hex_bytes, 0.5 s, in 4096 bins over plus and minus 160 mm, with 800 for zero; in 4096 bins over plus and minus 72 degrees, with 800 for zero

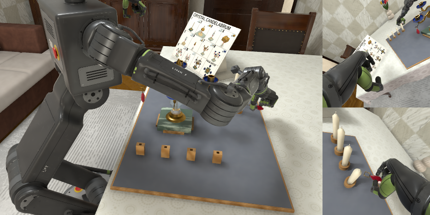R 404 564 869, 1 100 9, 85 -6 52, 7, tips 18 31 106, 18 61 107, 6 45 65, -10 43 57, -21 41 52. L -122 312 1287, 17 98 -2, -98 17 12, 26, tips 16 -18 106, 16 -75 107, 6 -43 74, -10 -40 66, -22 -39 59. Base. Camera 616, 1 54 84, 100 -1 0

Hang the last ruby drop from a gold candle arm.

7D780B5E3800800800F64800800800800800800800800800800800800800800800800800800800800800B9F800800800800800800800800800800800800800800800800800800
